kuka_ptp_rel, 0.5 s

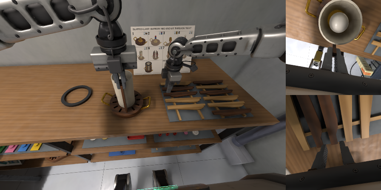R joints 103 36 -113 93 -81 74 -35, 478 -172 71, 0 0 -100, -100 2 0, 31. L joints 102 24 -83 106 -76 98 -94, 374 45 204, 0 1 -100, 4 -100 -1, 7. Torso joints 416. Base. Head -5 48. Camera 119 -7 428, 67 -6 -74, -9 -100 0

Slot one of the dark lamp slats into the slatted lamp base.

L: PTP_REL {A1 -0.82, A2 0.20, A3 -0.53, A4 0.65, A5 -0.90, A6 -0.70, A7 0.22}
L: GRIP(0.0)
